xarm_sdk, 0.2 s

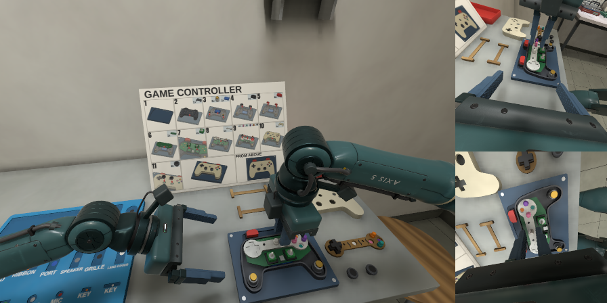R 359 -113 66, 0 0 -100, -98 -18 0, 20. L 337 29 63, 14 -85 -50, -99 -16 0, 110. Base. Head 0 36. Camera 117 0 446, 81 0 -58, 0 -100 0
right.set_servo_cartesian([358.6, -113.2, 65.7, -179.7, 0.0, -79.9])
right.set_gripper_position(153)
left.set_servo_cartesian([337.0, 28.8, 62.6, -180.0, -60.0, -80.7])
left.set_gripper_position(848)
base.move(0.0, 0.0, 0.0)
head.move(0.0, 35.5)

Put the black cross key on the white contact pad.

right.set_servo_cartesian([360.9, -147.0, 73.8, -179.8, 0.0, -79.9])
right.set_gripper_position(229)
left.set_servo_cartesian([336.9, 28.6, 62.5, -180.0, -59.9, -80.7])
base.move(0.1, 0.1, 0.0)
